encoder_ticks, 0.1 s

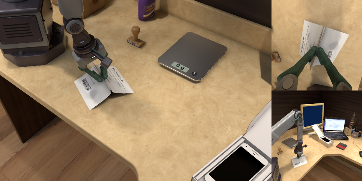R joints 55 54 129 -66 -15 78, 237 -244 53, 23 8 -97, -89 -38 -25, 1. Camera 269 -914 693, 8 68 -73, 99 -12 -1
2669,2657,3512,1300,1876,2938,1

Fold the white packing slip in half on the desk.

2660,2614,3522,1180,1779,3072,0
